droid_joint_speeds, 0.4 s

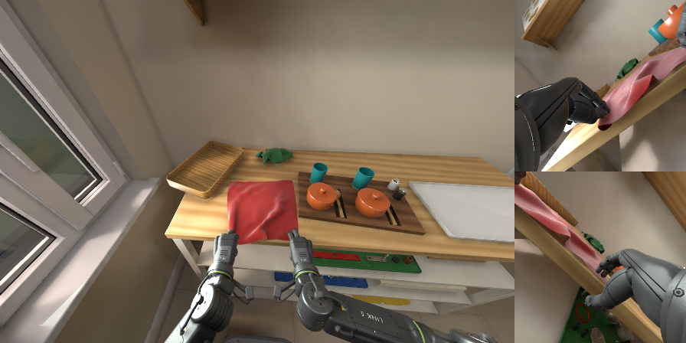R joints 17 42 -74 128 -44 -75 81, 405 -93 855, 58 0 -82, 81 8 58, 44, tips 13 11 104, 20 67 106, 5 68 106, -8 34 55, -18 33 50. L joints -25 14 -32 132 -57 -42 55, 394 95 886, 66 1 -75, -75 0 -66, 0, tips 13 -41 102, 19 -39 104, 5 -40 104, -8 -36 47, -18 -35 43. Torso joints 739. Base. Head 4 42. Camera 134 5 1416, 74 5 -67, 7 -100 0

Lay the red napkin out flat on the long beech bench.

[0.00, 0.00, 0.00, 0.00, 0.00, 0.00, 0.00, 0.47, 0.000, 0.000, 0.000, 0.000, 0.000, 0.000, 0.000, 0.000, 0.000, 0.000, 0.000, 0.000, 0.000, 0.000, 0.000, -0.10, 0.01, 0.00, -0.05, -0.28, 0.24, 0.24, 0.95, -0.009, 0.089, 0.037, 0.011, -0.057, 0.019, 0.003, -0.057, 0.020, 0.000, 0.003, 0.014, 0.002, 0.006, 0.016, 0.000, 0.000, 0.000, 0.000, 0.00, 0.00]
